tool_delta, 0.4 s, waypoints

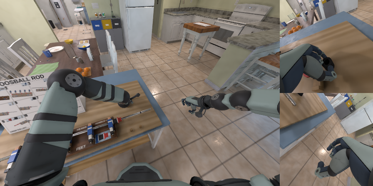R 281 479 314, 0 100 -1, -37 1 93, 24, tips 14 14 91, 14 65 92, 5 36 62, -8 34 55. L -74 567 448, 36 89 26, 59 0 -80, 13, tips 15 -21 91, 14 -58 92, 5 -37 63, -9 -34 56. Base. Camera 1412, 0 73 68, 100 0 0

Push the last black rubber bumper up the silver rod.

R500501500500500500499t500500500m500500500r500500500 L499500502500500500487t499497498i501507496m500500497r500500497 B500500500
